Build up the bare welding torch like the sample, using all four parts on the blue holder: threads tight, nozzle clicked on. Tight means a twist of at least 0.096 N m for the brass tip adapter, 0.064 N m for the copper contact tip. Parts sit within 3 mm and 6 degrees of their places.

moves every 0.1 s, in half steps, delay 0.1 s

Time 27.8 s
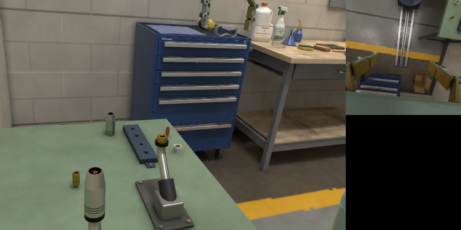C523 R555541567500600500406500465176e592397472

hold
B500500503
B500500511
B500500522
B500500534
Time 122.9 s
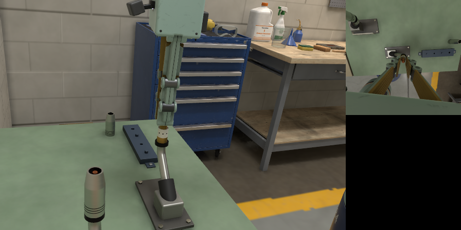C523 R501565402500600500476500597020e556376388

R500500500500422502500
R500500500500422500500
R500500500500422500500
R498502500500424500500
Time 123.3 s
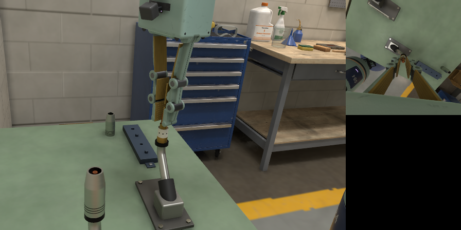C523 R501564402500600500425500566020e556376388

R502500500500424500500
R500500500500422500500
R500500500500422500500
R500500500500424500500
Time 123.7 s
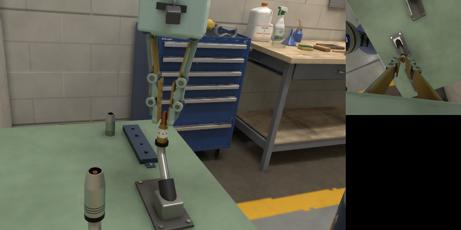C523 R501565402500600500401500512020e556376388

R500500500500422500500
R500500500500422500500
R500500500500422500500
R500500500500422500500
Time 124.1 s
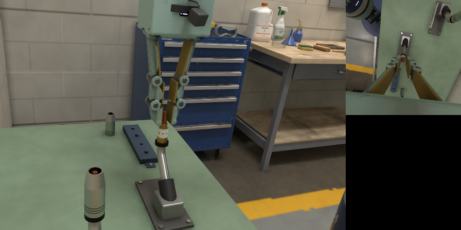C523 R501565402500600500412500453020e556376388

R500500500500422500500
R500500500500424500500
R500500500500424500500
R500500500500422500500
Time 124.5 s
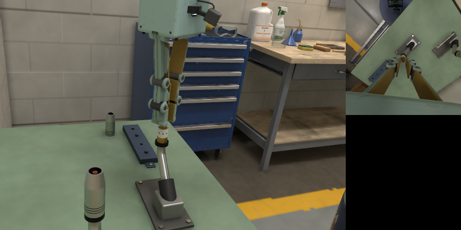C523 R501565402500600500447500415020e556376388

R500500500500422500500
R500500500500422500500
R500500500500422500500
R500500500500424500500
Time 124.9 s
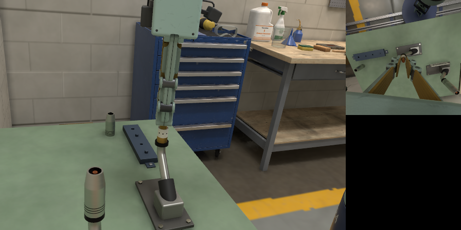C523 R501565402500600500505500400020e556376388

R500500500500424500500
R500500500500422500500
R500500500500422500500
R500500500500422500500
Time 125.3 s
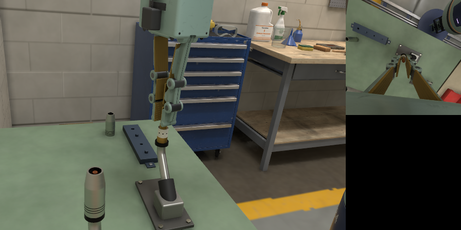C523 R501565402500600500566500425020e556376388

R500500500500422500500
R500500500500422500500
R500500500500426500481
R500500500500454500500
